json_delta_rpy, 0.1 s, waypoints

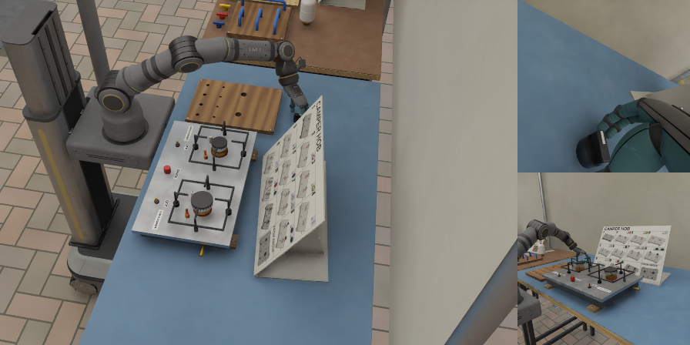R 610 126 4, 0 0 -100, 63 -78 0, 53, tips 12 7 104, 20 72 105, 6 73 105. Base. Camera 669 -1190 1229, -9 65 -76, 99 17 3

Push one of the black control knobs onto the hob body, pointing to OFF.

{"arm": {"position": {"x": 1.1, "y": -0.7, "z": -0.4}, "rotation": {"roll": 0.5, "pitch": 0.0, "yaw": 0.6}, "grip": 0.64, "thumb": {"thumb_x": 0.0, "thumb_y": 2.4, "thumb_z": 0.0}, "index": {"index_x": 0.0, "index_y": -2.4, "index_z": 0.0}, "middle": {"middle_x": -0.5, "middle_y": -2.4, "middle_z": 0.0}}, "base": {"forward": 0.2, "left": 0.7, "turn_left": 0.0}}
